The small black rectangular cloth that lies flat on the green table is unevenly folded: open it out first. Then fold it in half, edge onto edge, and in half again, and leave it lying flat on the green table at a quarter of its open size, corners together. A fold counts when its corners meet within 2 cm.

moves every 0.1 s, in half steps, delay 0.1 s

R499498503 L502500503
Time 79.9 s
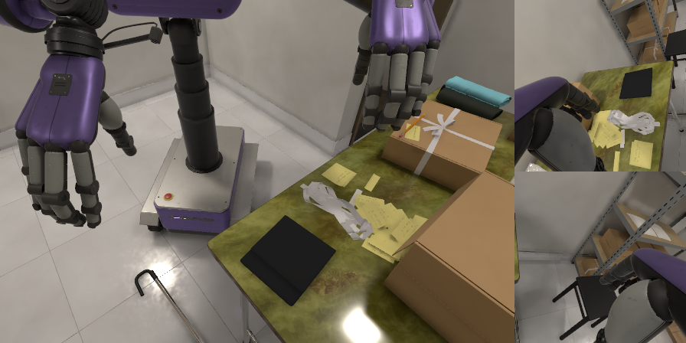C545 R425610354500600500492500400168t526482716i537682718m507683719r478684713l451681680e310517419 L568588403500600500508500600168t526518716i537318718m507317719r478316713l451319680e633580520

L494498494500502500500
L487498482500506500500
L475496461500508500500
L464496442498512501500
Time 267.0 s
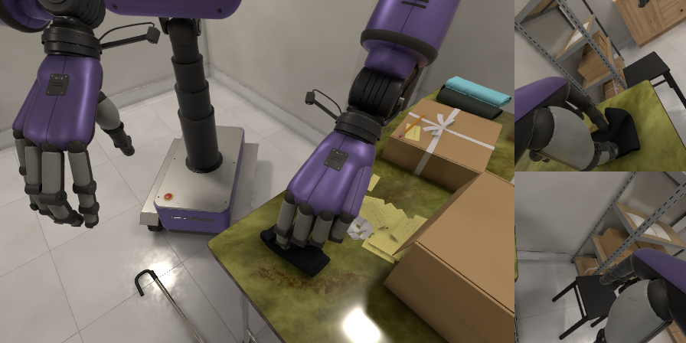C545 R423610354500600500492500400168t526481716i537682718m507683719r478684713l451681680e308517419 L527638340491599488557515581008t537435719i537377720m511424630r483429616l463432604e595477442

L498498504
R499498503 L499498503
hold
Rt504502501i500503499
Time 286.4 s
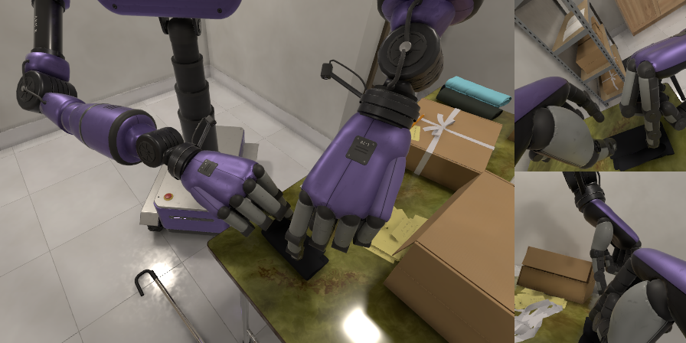C545 R519632348573566481543434438000t537577640i530582717m510576630r482570616l462568605e346610443 L534621331500600500558500581012t538426717i537350719m511424630r483429616l463432604e581461441

Li502505502
Li501505502
Li500506501
Li500507501
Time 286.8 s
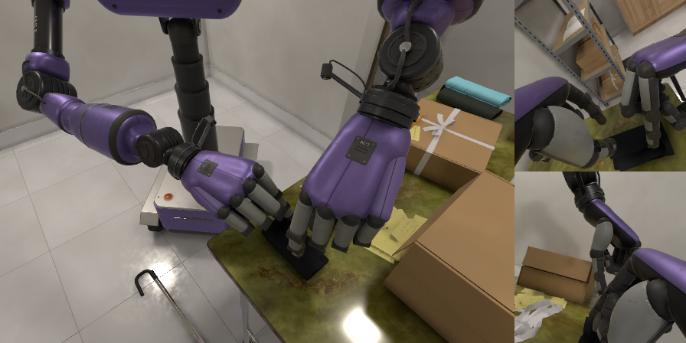C545 R519632348573566481543434438000t537577640i530582717m510576630r482570616l462568605e346610443 L534621331500600500558500581008t538426717i539359722m511424630r483429616l463432604e581461441

Li500508500
Li500509500
Li499509500
Li499508500
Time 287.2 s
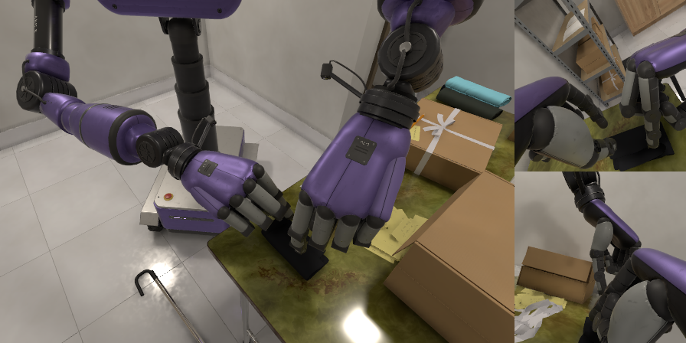C545 R519632348573566481543434438000t537577640i530582717m510576630r482570616l462568605e346610443 L534621331500600500558500581003t538426717i539369722m511424630r483429616l463432604e581461441

Li499509500
Li499509499
R501498502 L502500503i499510499
R499496491 L511504510i499510499
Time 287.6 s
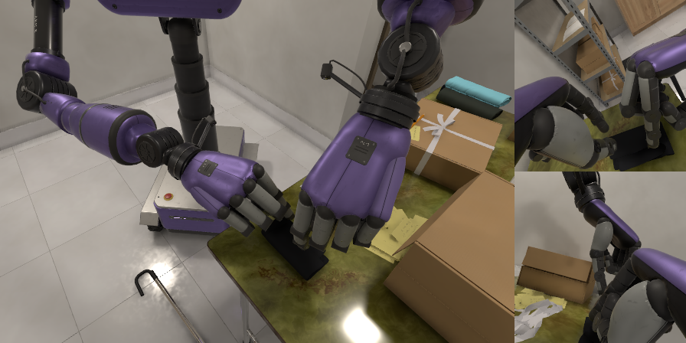C545 R519632348573566481543434438000t537577640i530582717m510576630r482570616l462568605e346610443 L534621331500600500558500581000t538426717i537381721m511424630r483429616l463432604e581461441

R498494478 L520508518497500502500i500509499
R497494463 L527512526495500503500i500508498
R496494454 L532516530494498506500
R496494449 L533518532494500506500
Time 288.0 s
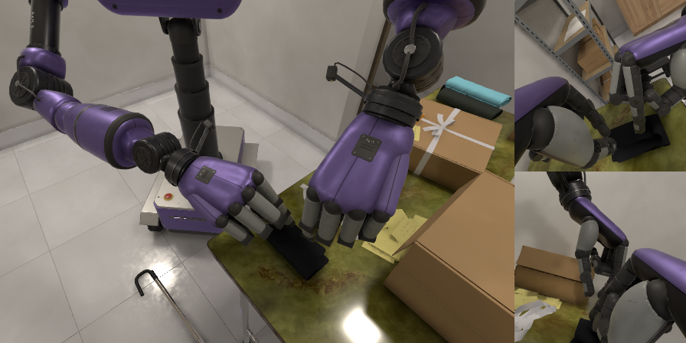C545 R519631341573565482543434438000t537577640i530582717m510576630r482570616l462568605e347605439 L538623334499600497558503581000t538426717i537392720m511424630r483429616l463432604e588464444

R494496450 L534518531494500506500i500501500
R497500451 L531524528
R497504451 L525530523499500503500
R497506448 L513538513
